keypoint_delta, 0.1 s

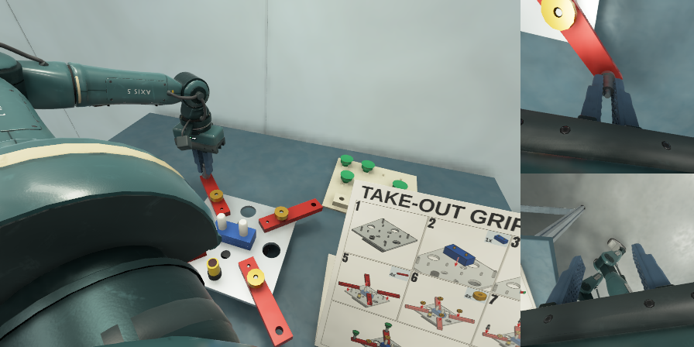R 485 354 -226, 0 100 0, -5 0 -100, 60. L -143 416 517, 1 100 0, -94 1 34, 12. Base. Head 50 40. Camera 521, 0 64 77, 100 0 0

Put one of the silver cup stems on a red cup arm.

R500500500 L500505500512500496488500504 B500500500
